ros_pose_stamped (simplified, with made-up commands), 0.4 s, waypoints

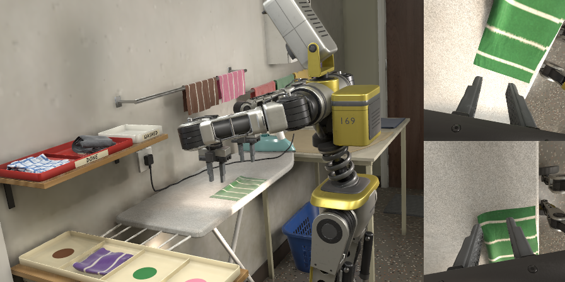R 437 -164 961, -1 1 -100, -100 -9 1, 36. L 428 84 959, 1 -1 -100, -100 -9 -1, 36. Base. Camera -519 1482 1513, 55 -80 -24, -84 -54 -10
right_pose: {position: {x: 0.4367, y: -0.1636, z: 0.9613}, orientation: {x: 0.739, y: -0.674, z: -0.005, w: 0.001}}
right_gripper: {position: 0.0359}
left_pose: {position: {x: 0.4282, y: 0.0844, z: 0.9589}, orientation: {x: -0.740, y: 0.673, z: -0.009, w: 0.000}}
left_gripper: {position: 0.0361}
base: {forward: 0.0000, left: 0.0000, turn_left: 0.000}

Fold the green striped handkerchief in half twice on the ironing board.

right_pose: {position: {x: 0.4444, y: -0.1506, z: 0.9619}, orientation: {x: 0.825, y: -0.565, z: -0.027, w: 0.000}}
right_gripper: {position: 0.0399}
left_pose: {position: {x: 0.4083, y: 0.0685, z: 0.9572}, orientation: {x: -0.825, y: 0.564, z: -0.031, w: 0.001}}
left_gripper: {position: 0.0367}
base: {forward: -0.0006, left: 0.0000, turn_left: 0.000}
